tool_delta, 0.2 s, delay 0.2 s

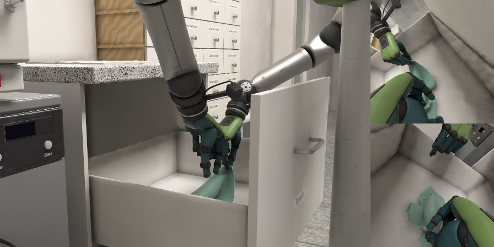R 120 302 1077, 2 100 -2, -66 0 -75, 0, tips 14 40 123, 16 55 124, 7 45 63, -10 43 56, -22 42 51. L 57 251 853, 0 99 -14, -46 -12 -88, 20, tips 15 -22 124, 15 -71 126, 6 -44 74, -10 -40 66, -21 -39 60. Camera 923, 0 17 99, 100 0 0

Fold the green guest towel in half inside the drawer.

R500448527500498498500t506533482i507467480m500500500r499500501l500500500 L497452531507499500499t500500500i500500500m500500499r500500500l499500500
